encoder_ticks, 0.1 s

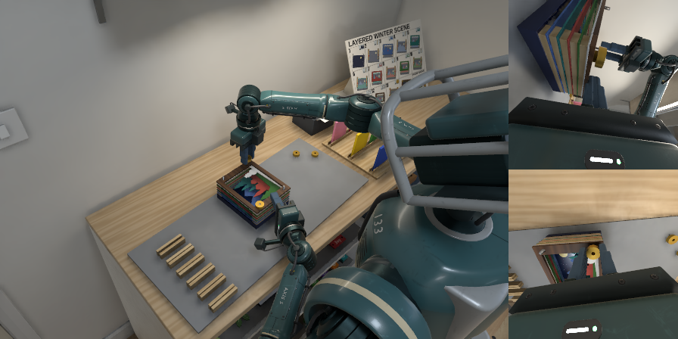R joints 86 16 -84 54 -96 91 -149, 602 -130 911, 0 0 -100, 11 -99 0, 23. L joints 18 18 -64 113 -44 -41 -25, 444 -74 895, 85 -52 -5, 5 -3 100, 0. Torso joints 360. Base. Camera 9 515 1694, 48 -55 -69, -73 -68 3
3022,2236,1089,2667,956,3084,358,23,2254,2249,1323,3329,1549,1583,1762,0,360,0,0,2048

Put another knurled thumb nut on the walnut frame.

3019,2235,1088,2666,955,3081,357,0,2255,2251,1319,3325,1561,1579,1757,1,360,0,0,2048
